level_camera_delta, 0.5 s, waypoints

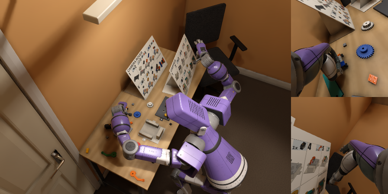R 366 1255 1329, -7 77 64, -8 -64 76, 96, tips 15 -12 123, 21 106 124, 4 106 125, -13 107 122. L -184 1474 911, -6 100 2, -13 1 -99, 0, tips 17 -39 101, 19 -54 105, 7 -44 70, -10 -40 62. Base. Camera 1495, -1 82 58, 100 2 0

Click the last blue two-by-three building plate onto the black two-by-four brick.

R499500501500500500500t500500500i500500500m500500500r500500500 L500501498497500493500t500502504i500501501m500500499r500499499
